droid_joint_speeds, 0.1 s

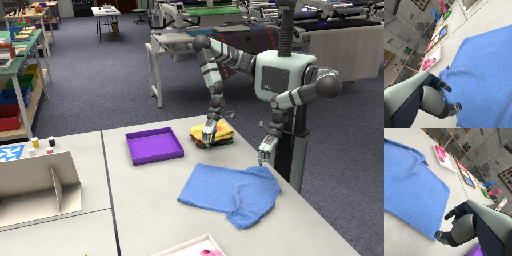R joints 124 20 26 127 24 35 -14, 450 -144 130, 0 0 -100, 98 18 0, 18, tips 12 18 104, 13 60 105, 6 36 63, -8 34 55. L joints 105 28 57 130 69 42 12, 429 136 132, 0 0 -100, -100 -5 0, 18, tips 13 -18 104, 13 -60 105, 5 -36 62, -8 -34 56. Torso joints 798. Base. Camera 1532 740 893, -66 -61 -44, -67 74 -3

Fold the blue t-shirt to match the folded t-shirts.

[0.01, 0.00, 0.00, 0.02, 0.01, 0.01, 0.01, 0.78, 0.000, 0.000, 0.000, 0.000, 0.000, 0.000, 0.000, 0.000, 0.000, 0.000, 0.000, 0.000, 0.00, 0.00, 0.00, 0.02, 0.01, 0.01, 0.02, 0.78, 0.000, 0.000, 0.000, 0.000, 0.000, 0.000, 0.000, 0.000, 0.000, 0.000, 0.000, 0.000, 0.000, -0.003, -0.199, 0.36]
